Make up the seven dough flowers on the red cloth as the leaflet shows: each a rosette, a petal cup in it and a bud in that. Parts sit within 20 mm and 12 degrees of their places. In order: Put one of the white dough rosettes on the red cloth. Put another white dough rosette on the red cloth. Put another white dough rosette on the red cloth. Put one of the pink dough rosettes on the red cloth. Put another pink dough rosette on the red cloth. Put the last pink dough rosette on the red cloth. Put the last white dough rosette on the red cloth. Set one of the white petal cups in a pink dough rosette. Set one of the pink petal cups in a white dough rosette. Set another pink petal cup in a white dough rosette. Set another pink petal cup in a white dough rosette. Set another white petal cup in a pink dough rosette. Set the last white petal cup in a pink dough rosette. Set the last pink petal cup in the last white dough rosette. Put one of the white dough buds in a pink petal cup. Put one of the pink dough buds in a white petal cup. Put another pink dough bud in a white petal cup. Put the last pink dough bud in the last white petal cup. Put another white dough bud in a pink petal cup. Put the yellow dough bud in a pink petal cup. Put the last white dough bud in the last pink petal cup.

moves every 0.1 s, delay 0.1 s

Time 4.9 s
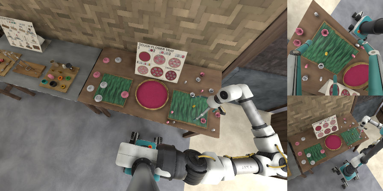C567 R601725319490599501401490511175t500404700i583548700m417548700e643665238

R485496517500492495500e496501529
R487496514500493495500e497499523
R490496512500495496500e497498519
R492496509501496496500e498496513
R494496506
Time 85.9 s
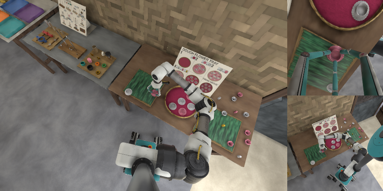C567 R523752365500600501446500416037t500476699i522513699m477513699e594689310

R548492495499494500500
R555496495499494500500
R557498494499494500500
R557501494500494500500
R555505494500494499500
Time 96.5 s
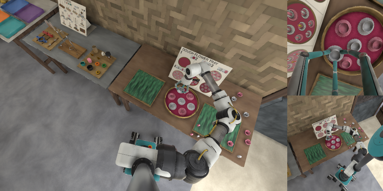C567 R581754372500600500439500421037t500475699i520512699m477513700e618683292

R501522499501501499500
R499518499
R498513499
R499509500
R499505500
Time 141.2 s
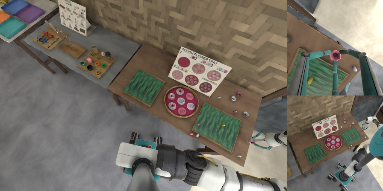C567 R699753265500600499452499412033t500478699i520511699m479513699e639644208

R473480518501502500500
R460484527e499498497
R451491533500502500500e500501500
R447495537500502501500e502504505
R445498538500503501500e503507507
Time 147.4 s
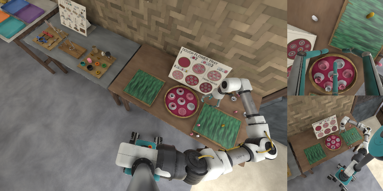C567 R630743339499600500437499422055t500466699i530517699m470517699e641672251

R550498487
R540499489
R524498493
hold
R502498499
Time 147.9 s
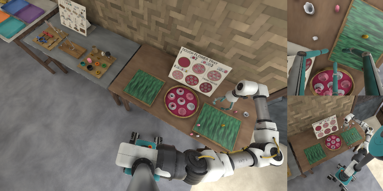C567 R650743334499600499437499422055t500466699i530517699m470517699e642669245

hold
hold
hold
B500497501
B500490504
B501480508
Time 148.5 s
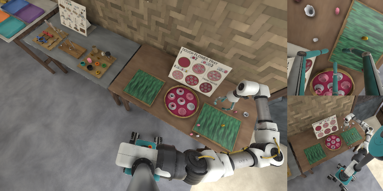C567 R651743334500600500437500422055t500466699i530517699m470517699e642669245

B501469512
B502460515
B502452518
B502447520
B503444522
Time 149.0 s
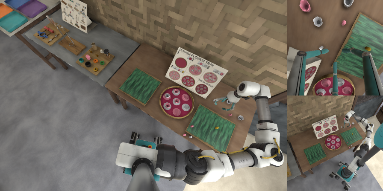C567 R654743334500600499437499422055t500466699i530517699m470517699e642669244

B503443523
B503443523
B503445521
B503449519
B502455518
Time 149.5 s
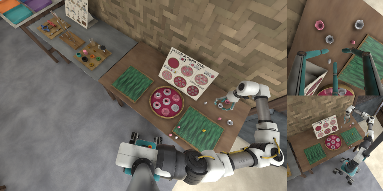C567 R651744334499600500437499422055t500466699i530517699m470517699e639669245

B501463515
B501472511
B501482507
hold
hold
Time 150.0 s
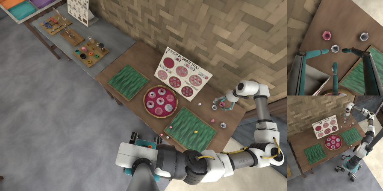C567 R648744335499600500437499422055t500466699i530517699m470517699e638669246

hold
hold
hold
hold
R502509497t500501500i498499500m502499500 B500500500
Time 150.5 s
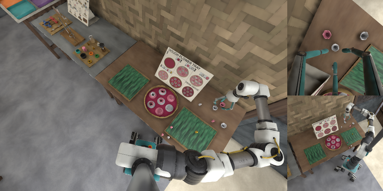C567 R651743334500600499437499422055t500466699i530517699m470517699e642669245

R501518497t500505500i493496499m507495499
R500525497t500500501i499499500m501499500
R499526498t500505500i494496499m506496499
R499527499t500498501i503501501m497502501
R498527499t500499500
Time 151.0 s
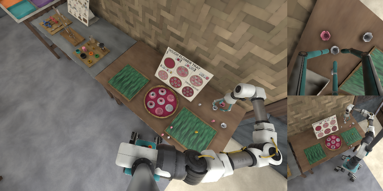C567 R651752334499600499437499422045t500470699i525514699m475514699e641671245

R498527499
R499526499i501501500
R499521499
R499516499
hold
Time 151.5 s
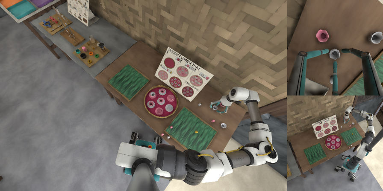C567 R651763334499600499437499422052t500468700i528516700m472516700e640674246

hold
R499500499
hold
hold
hold
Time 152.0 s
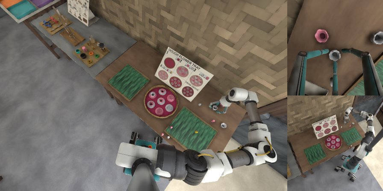C567 R651765334500600500437499422052t500468700i528516700m472516700e640675246

Rt500505500i495498500m505497500
hold
Rt500505500i496497500
Rt500505500i496497500m505497500
Rt500505500i496497500m505497500
Rt500505500i495498500m505497500
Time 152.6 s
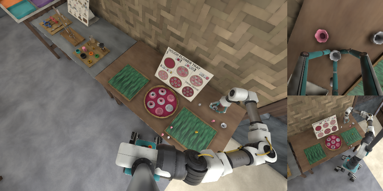C567 R651765334500600500437499422038t500475700i522512700m478513700e640675246

Rt500502499i497499499m503498499
Rt500506498i492495497m508495497
Rt500510497i487492495m514492495
Rt500511497i486492495m515491495
R498493500i486493496
R498483500
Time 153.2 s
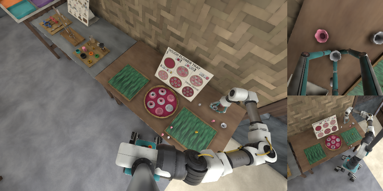C567 R651765334500600500437499422034t500477699i520511699m480512699e640675246

R499473500
R499466499
R499470499
R498481499
hold
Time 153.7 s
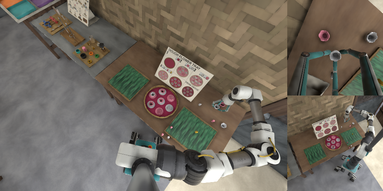C567 R651756334500600500437500422034t500477699i520511699m479512700e641672245

hold
hold
R493489499500496500500
R484480498500492500500
R468478497501489500500i486494496
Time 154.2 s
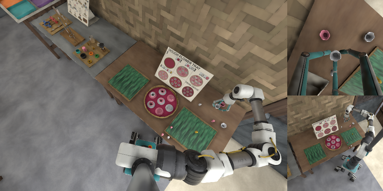C567 R650752334500600500439499421034t500477699i520511699m479512700e641672245

R453483496501488500500
R441490496500487500500
R436495496500487500500
R434498496499487500500
R434499495500488500500
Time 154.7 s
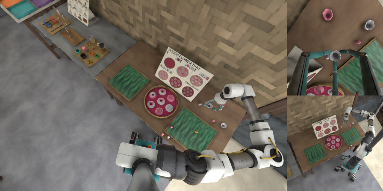C567 R629747332500600500455501411034t500477699i520511699m479512700e642670244

R433499495500488501500
R433499495500488501500
R433499495499487500500
R434499496499487500500e493511524
R434499495500487500500
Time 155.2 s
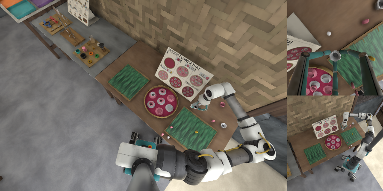C567 R601747331500600500472500404034t500477699i520511699m479512700e640675250

R434499495500488501500
R433499495500488501500
R433499495500488501500
R434499496500487500500
R434499495500487500500
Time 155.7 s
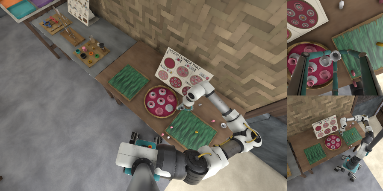C567 R573748329500600500490500401034t500477699i520511699m479512700e635682263

R434499495500487500500
R434499495500488500500
R435499495500488500500i486495496
R438500496500488500500e468507543
R447502496500488500500e473498537
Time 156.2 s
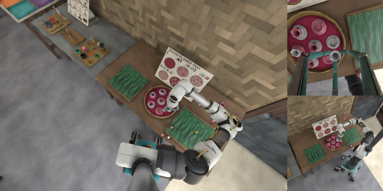C567 R545748327500600500509500400034t500477699i520512699m479512700e623690282

R459505496500488500500e479496528
R475509497
R488512498500496501500
R496509499
hold
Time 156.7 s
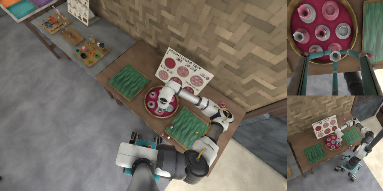C567 R533751326500600500521500402034t500477699i520512699m479512700e614690294

hold
hold
hold
R499507501t500509498m516492495
R499515503500500499500
R499521503
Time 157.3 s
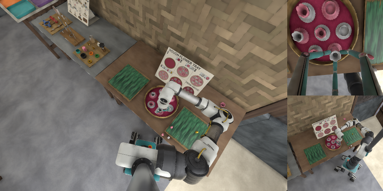C567 R532753326500600500521500402034t500477699i520512699m479512700e614691293

R499521502
R499518500
R499513499
R499507499
hold
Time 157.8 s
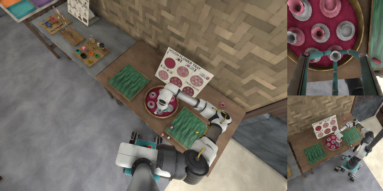C567 R532761327500600500521500402034t500477699i520512699m479512700e613695292

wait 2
Rt500507498i490496497m512493496
R499498499t500502499i496499499m504498499
Rt500499500i501500500m499500500
R499497499t500499500i501501500m499501500
R499491500t500498500i502501500m499501500
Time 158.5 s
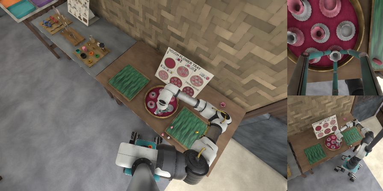C567 R532762327500600500521500402037t500476699i521512699m478513700e613695292

R500482500t500498500i502501500m498501500
R506471500t500494500i505503500m495503500
R515464500t500492500i507504500m493504499
R532467500
R548474500t500496501m497501500
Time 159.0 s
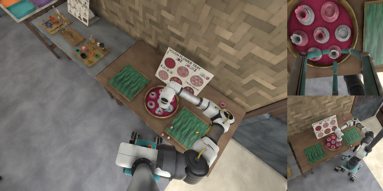C567 R536752327500600500521500402051t500468699i527516699m472517699e615691292

R560485500
R565492500
R566497498
R566498495
R566499491
